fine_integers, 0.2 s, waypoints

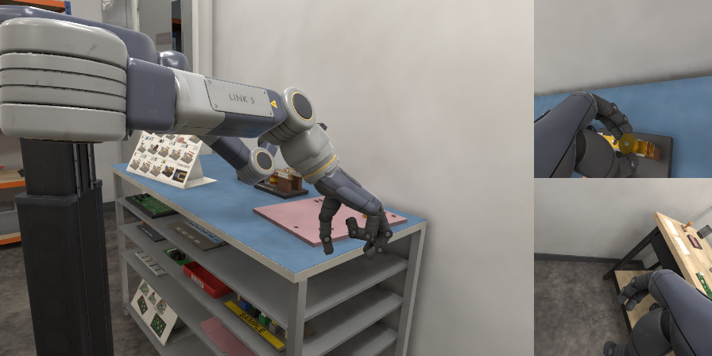R 493 -240 175, 1 0 -100, 100 0 1, 49, tips 15 14 125, 24 79 126, 6 78 125, -10 40 66, -21 40 60. L 461 624 113, 0 2 -100, -19 -98 -2, 25, tips 15 -26 124, 23 -66 126, 6 -66 125, -10 -40 66, -21 -39 59. Base. Camera 366 -797 428, -2 97 -25, 100 3 4
49254,-24022,17477,22172,22169,17,4911,1498,1443,12451,2390,7872,12556,586,7836,12540,-1021,3982,6646,-2117,3958,5971,46059,62366,11328,-31106,3029,14,2496,1525,-2636,12393,2350,-6623,12558,599,-6639,12514,-951,-4022,6605,-2142,-3859,5907,0,0,0

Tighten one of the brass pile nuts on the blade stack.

49205,-23967,17528,22136,22192,41,4917,1508,1415,12448,2387,7875,12554,582,7753,12538,-1027,3992,6644,-2175,3964,5915,45859,62360,11128,-27409,15111,-124,2080,1531,-2669,12399,2363,-6282,12473,613,-6434,12456,-955,-3937,6561,-2113,-3855,5854,33,-43,-2
